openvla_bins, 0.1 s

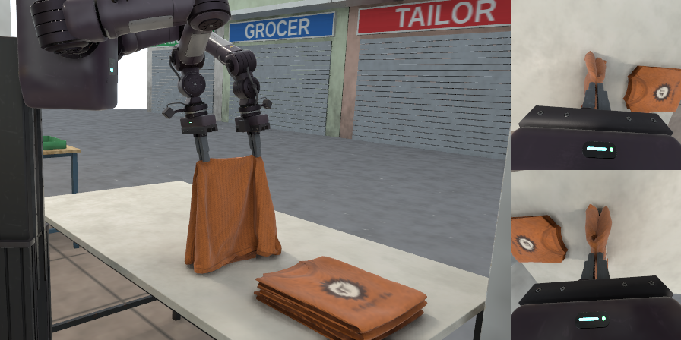R -146 -35 1314, 15 97 20, -68 -4 73, 4. L 4 -53 1457, 15 97 20, 68 5 -73, 3. Base. Camera 524, 5 -98 -18

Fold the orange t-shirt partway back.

123 134 134 128 128 130 0 124 134 134 128 128 131 13 128 128 128
